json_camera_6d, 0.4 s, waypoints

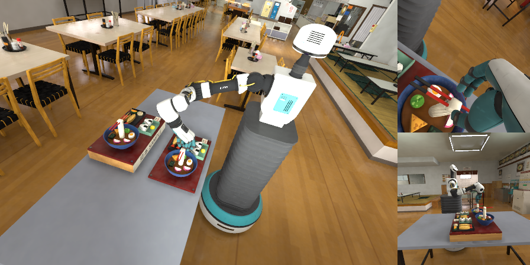R -71 68 908, -20 75 63, 95 31 -6, 29, tips 15 25 124, 24 68 125, 6 69 125, -10 41 63, -21 39 56. Base. Camera 1602, 17 -75 -64
{"arm": {"position": [-0.071, 0.068, 0.908], "rotation": [0.235, -0.591, 0.772, 0.951, 0.305, -0.056], "gripper": 0.029, "thumb": [0.015, 0.025, 0.124], "index": [0.024, 0.068, 0.125], "middle": [0.006, 0.069, 0.125], "ring": [-0.010, 0.041, 0.063], "little": [-0.021, 0.039, 0.056]}, "base": [0.000, 0.000, 0.000]}

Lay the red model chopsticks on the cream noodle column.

{"arm": {"position": [-0.056, 0.040, 0.889], "rotation": [0.235, -0.591, 0.772, 0.951, 0.306, -0.056], "gripper": 0.057, "thumb": [0.015, 0.010, 0.124], "index": [0.023, 0.084, 0.125], "middle": [0.006, 0.085, 0.125], "ring": [-0.010, 0.040, 0.065], "little": [-0.021, 0.039, 0.058]}, "base": [0.000, 0.000, 0.001]}
